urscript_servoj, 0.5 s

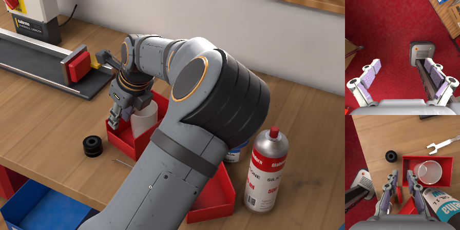R joints -19 136 100 146 -44 -30, 545 -361 120, 33 19 -93, 50 -86 0, 24. L joints -2 134 119 129 -68 22, 402 337 136, 0 0 -100, 0 -100 0, 106. Torso joints 637. Camera -162 -263 765, 71 -22 -67, -30 -95 0
servoj([-0.3399, 2.3816, 1.7402, 2.5446, -0.7612, -0.5274]) # right
rq_move(196) # right
servoj([-0.0385, 2.3316, 2.0809, 2.2476, -1.1914, 0.3906]) # left
rq_move(0) # left
set_torso([0.637])

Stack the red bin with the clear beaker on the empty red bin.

servoj([-0.5470, 2.4194, 1.7272, 2.6255, -0.5684, -0.6173]) # right
servoj([-0.0366, 2.3289, 2.0821, 2.2454, -1.1931, 0.3922]) # left
